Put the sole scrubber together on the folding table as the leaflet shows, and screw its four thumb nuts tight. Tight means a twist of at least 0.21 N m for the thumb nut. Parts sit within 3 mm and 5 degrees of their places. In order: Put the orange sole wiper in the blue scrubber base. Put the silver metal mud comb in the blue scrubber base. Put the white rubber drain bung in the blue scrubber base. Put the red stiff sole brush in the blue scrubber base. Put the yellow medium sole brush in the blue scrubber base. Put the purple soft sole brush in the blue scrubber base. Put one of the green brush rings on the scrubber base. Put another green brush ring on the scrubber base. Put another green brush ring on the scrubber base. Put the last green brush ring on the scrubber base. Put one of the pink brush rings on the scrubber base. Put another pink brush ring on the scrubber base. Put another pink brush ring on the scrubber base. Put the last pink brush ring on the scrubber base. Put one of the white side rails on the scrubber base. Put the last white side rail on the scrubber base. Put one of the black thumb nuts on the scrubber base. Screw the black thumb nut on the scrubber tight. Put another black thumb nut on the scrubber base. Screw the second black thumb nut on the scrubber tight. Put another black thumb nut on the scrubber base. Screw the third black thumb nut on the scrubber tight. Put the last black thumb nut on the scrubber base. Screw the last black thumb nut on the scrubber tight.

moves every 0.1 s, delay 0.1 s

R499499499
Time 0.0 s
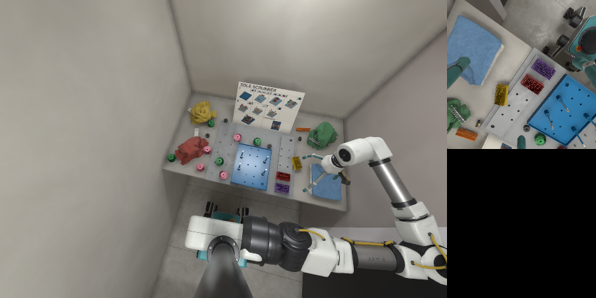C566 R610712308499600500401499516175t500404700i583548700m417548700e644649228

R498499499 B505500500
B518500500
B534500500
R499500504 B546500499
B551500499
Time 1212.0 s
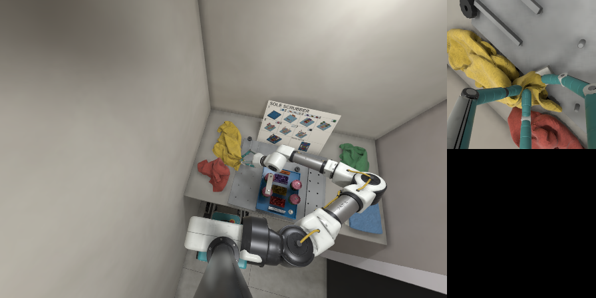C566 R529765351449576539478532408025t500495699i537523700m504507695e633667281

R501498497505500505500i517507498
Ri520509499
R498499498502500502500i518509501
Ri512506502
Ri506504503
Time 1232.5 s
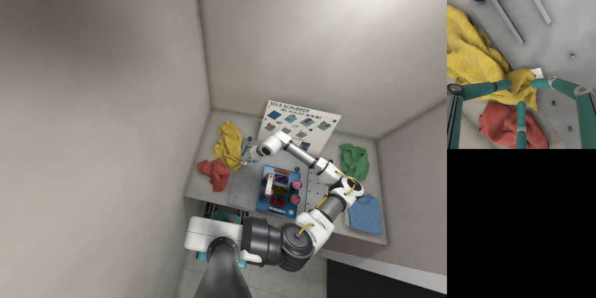C566 R532761349469595511519517403036t500476699i521512700m479512700e623685288

R498502499497491492500
R498502499498492493500
R498501499498494495500
R498500499499495496500
hold
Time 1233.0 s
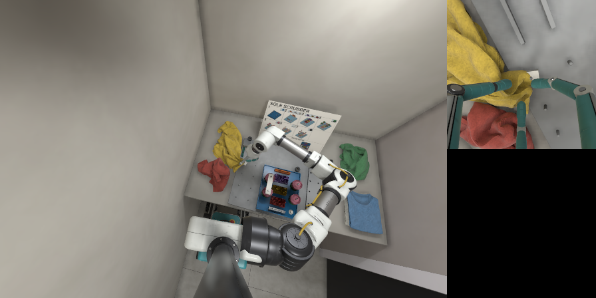C566 R532762348478597504532511406036t500476699i521512700m479512700e619684293

R498499499
R498499500500500499500
hold
hold
R499499499
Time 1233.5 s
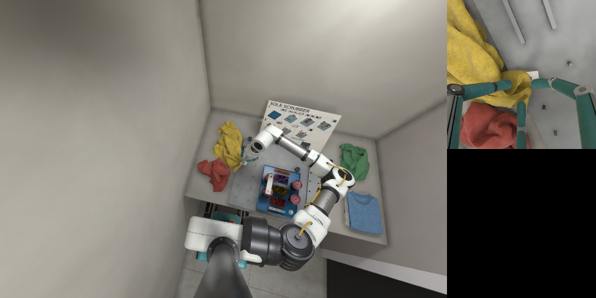C566 R532762348480598503534510406036t500476699i521512700m479512700e618684294

R500500499
R500501499
R500503499500501501500
R499505499
R499506499
R499507498501501501500
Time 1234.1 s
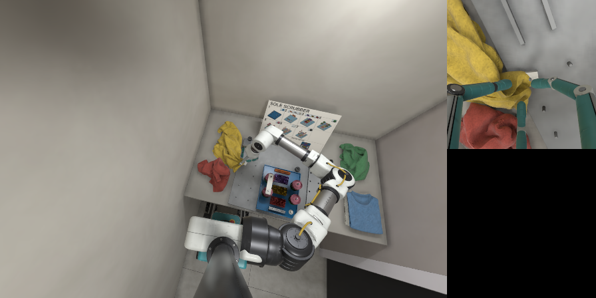C566 R532763348479598503533510406036t500476699i521512700m479512700e619685294

R499508498501502502500
R499508498
R498508498500502502500
R498508499
R498509498
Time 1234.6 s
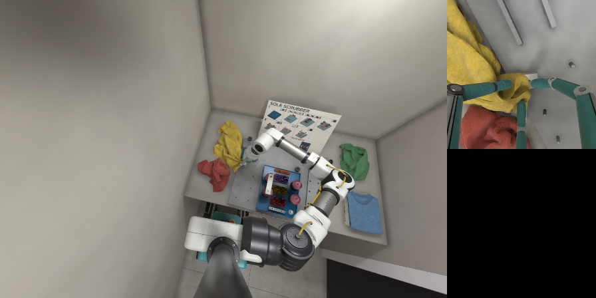C566 R532767348477597504531511405036t500476699i521512700m479512700e619687292

R499508499
R499507499
R499505500
R499504499
Ri501501500
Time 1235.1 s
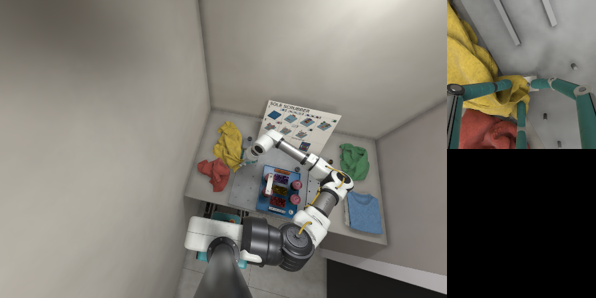C566 R532770348477597504530511405035t500476699i520512699m479512700e619688292

R499503499i503502501
Ri505503502
Ri507505504
Ri509505504
Ri509506504
R499503499i510506504
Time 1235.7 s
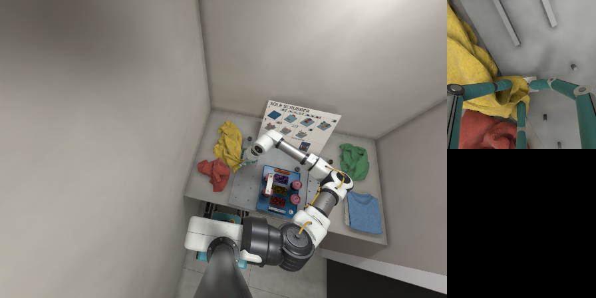C566 R532770348477597504530512405035t500476699i519511699m479512700e619688292

Rt500513500i511507504m510494500
Rt500515499i512507504m518490496
Rt500515499i513507504m518490496
Rt500515498i514507504m515491495
Rt500511498i515507504
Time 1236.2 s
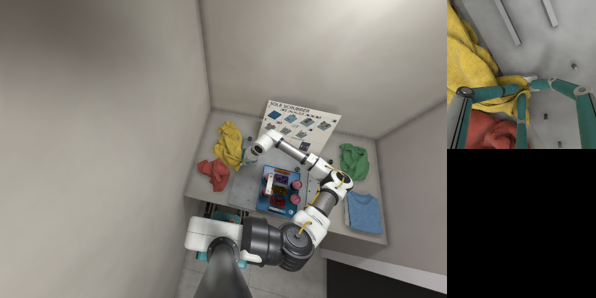C566 R532770348477597505530512405014t500491699i520512699m494505698e619688292

Ri516507503
hold
Ri517507503
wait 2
Ri515506503
Ri514506503
Ri513505503
Ri512504504
Ri511504504
Ri510503504
Ri509503504
hold
Ri510504503
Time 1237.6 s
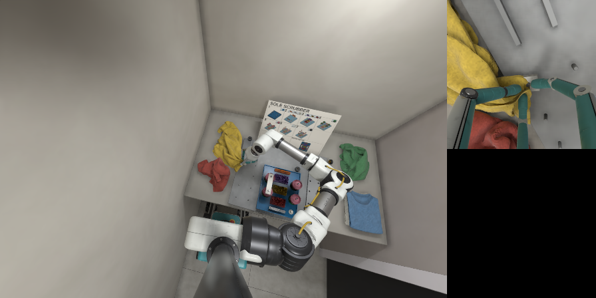C566 R532770348477597504530512405013t500493699i521512700m494506698e619688292

Ri511504503
Ri512505502
hold
Ri513506502
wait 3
R501504499501500502500i512505504
R502503499501500504500i511504504
R503503498501500507500i510503504
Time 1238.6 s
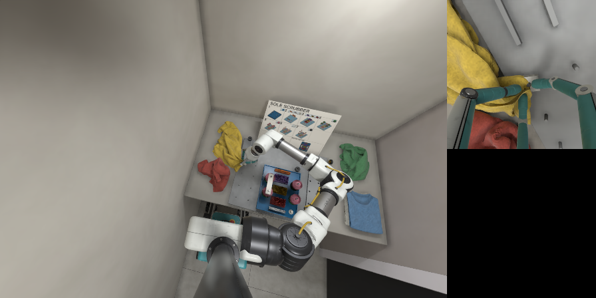C566 R532770349476597505530512405014t500493699i521513699m494506698e619688292

R503503499502500509500i509502504
R504503499502500511500
R504502498503500513500
R504502499503500514500
R504502498503500515500i511502503
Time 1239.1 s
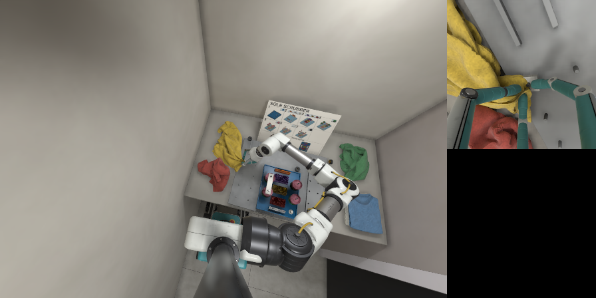C566 R532769348462592508528520406013t500493699i520512700m494506698e625689283

R503501499503500515500i512502503
R503501498503500515500i513503502
R503501498503500515500
R503502498503500514500
R503502498503500514500
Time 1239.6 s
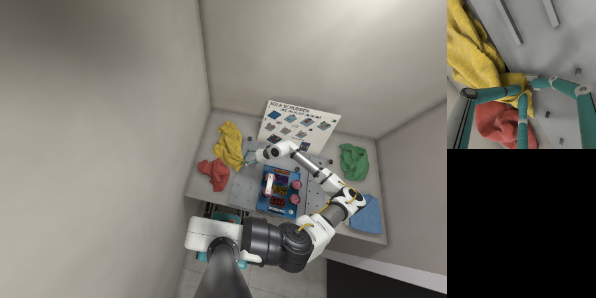C566 R532768348444582511523528407014t500493699i523512699m494506698e628692273

R503502498503500514500i509504502
R503501498504500515500i508504502
R504502498504500515500i506505502
R504502498503500515500i504505503
R503502498503500514500i502505503
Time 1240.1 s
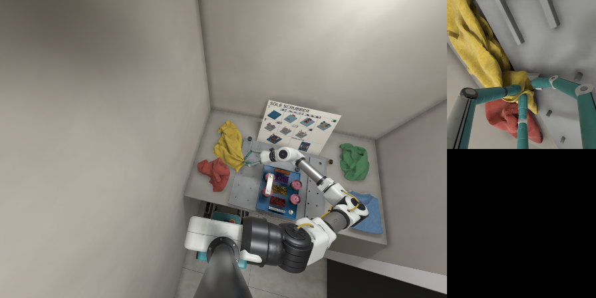C566 R533768348431571514518535408014t500493699i523512699m494506698e630695265

R502503498503500513500i502505503
R501503498503501512500
R501502498503501511500
R501502498502501509500i508504501
R500501499502500507500i512504500
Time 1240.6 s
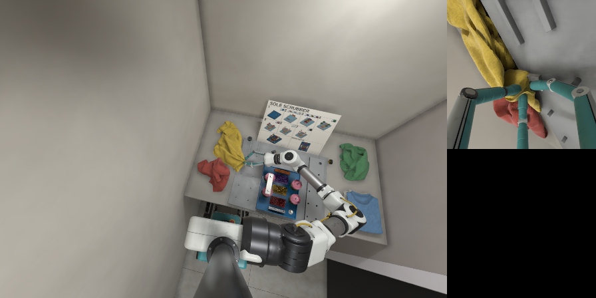C566 R533767348420558517511542410012t500493699i518513700m494506698e629701257

R500501499501500505500i515503499
Ri517503499
Ri516503499
R500502498500500502500i514506501
Ri510510504
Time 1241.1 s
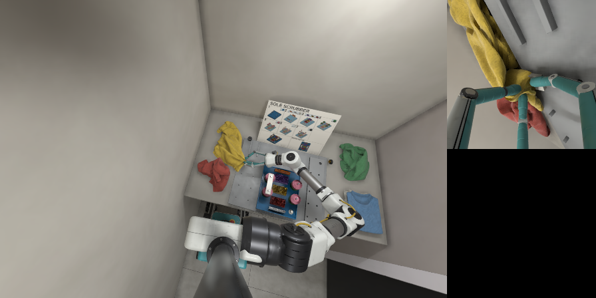C566 R534767348418554517509543410014t500493699i524508697m494506698e628702256

Ri502511504
Ri495512504
Ri492514503
Ri492515503
Ri497514502
